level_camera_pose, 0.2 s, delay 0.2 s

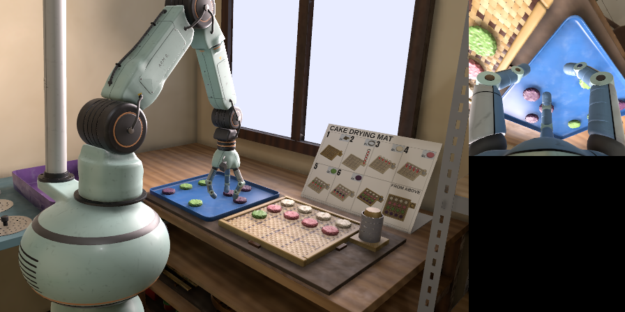R -19 467 1247, 0 100 -1, -82 0 57, 60, tips 0 -38 146, 33 19 147, -33 19 147. Base. Camera 1349, 1 26 96, 100 -2 0
R495617562500600499418500557060t500500500i500500500m500500500 B500500500

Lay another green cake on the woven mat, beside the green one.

R474620573500600499424500565060t500499500i500500499
